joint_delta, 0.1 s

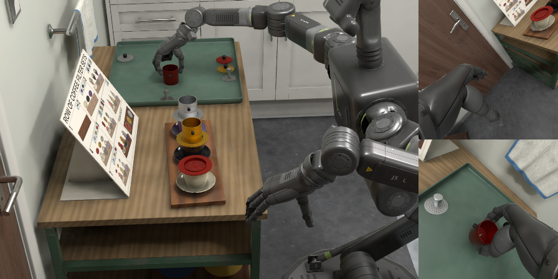R joints 95 71 -91 51 107 -50 -24, 561 -642 53, 0 0 -100, 100 -4 0, 55, tips 15 10 125, 23 79 126, 6 80 126, -10 40 66, -21 39 59. L joints 68 112 -37 120 114 -67 -4, 353 418 243, 0 0 -100, -94 34 0, 96, tips 15 12 123, 21 -106 124, 4 -106 125, -13 -107 122, -28 -104 102. Torso joints 177. Base. Camera 564 1388 1099, -6 -83 -56, -100 8 -2

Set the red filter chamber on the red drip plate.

R500500500500500500500498t499503500i500499500m500497500r500501499l500500500 B500500500
